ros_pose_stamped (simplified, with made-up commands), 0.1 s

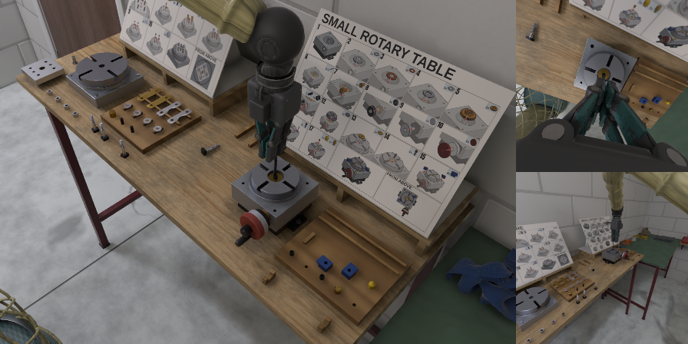R 699 -539 1047, 0 0 -100, 2 -100 0, 4. Base. Camera 181 -946 1650, 53 45 -71, 65 -76 0
pose: {position: {x: 0.6989, y: -0.5394, z: 1.0471}, orientation: {x: 1.000, y: 0.009, z: -0.002, w: 0.000}}
gripper: {position: 0.0040}
base: {forward: 0.0000, left: 0.0000, turn_left: 0.000}

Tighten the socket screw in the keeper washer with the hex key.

pose: {position: {x: 0.6995, y: -0.5429, z: 1.0471}, orientation: {x: 0.987, y: 0.159, z: 0.000, w: -0.002}}
gripper: {position: 0.0000}
